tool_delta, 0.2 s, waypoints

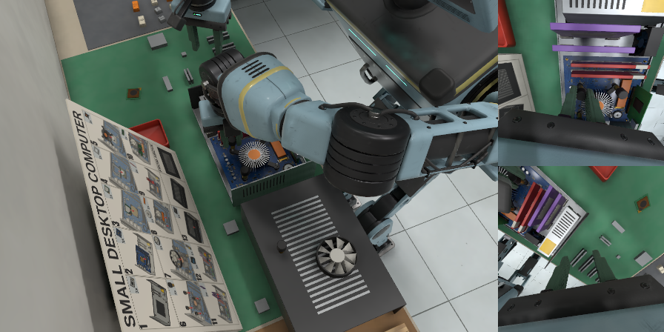R -108 685 720, 1 100 0, -96 1 26, 43. L -55 777 531, 0 100 0, 98 0 18, 17. Base. Camera 1641, -2 86 51, 100 2 0

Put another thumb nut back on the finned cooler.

R500500500 L500499499501499500497
